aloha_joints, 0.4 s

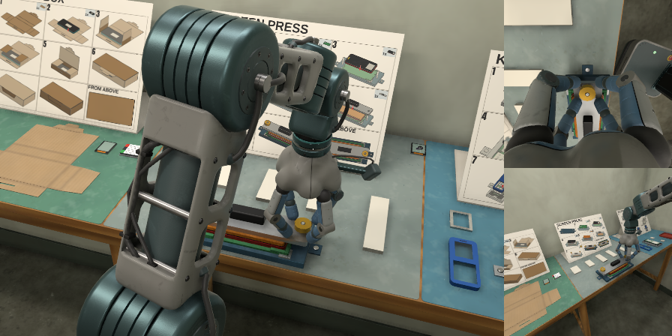R joints 11 -14 19 106 0 55 -149, 597 -10 60, 0 0 -100, -88 47 0, 42, tips 0 -31 157, 30 0 158, 0 30 157, -30 0 157. Torso joints 505. Camera 21 -275 647, 67 43 -60, 55 -83 2
[0.189, -0.243, 0.324, 1.850, -0.005, 0.966, -2.593, 0.26, 0.000, -0.031, 0.157, 0.030, 0.000, 0.158, 0.000, 0.030, 0.157, -0.030, 0.000, 0.157, 0.505]

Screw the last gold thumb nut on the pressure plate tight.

[0.189, -0.242, 0.323, 1.850, -0.006, 0.966, -2.591, 0.18, 0.000, -0.026, 0.157, 0.025, 0.000, 0.158, 0.000, 0.021, 0.157, -0.021, 0.000, 0.157, 0.505]
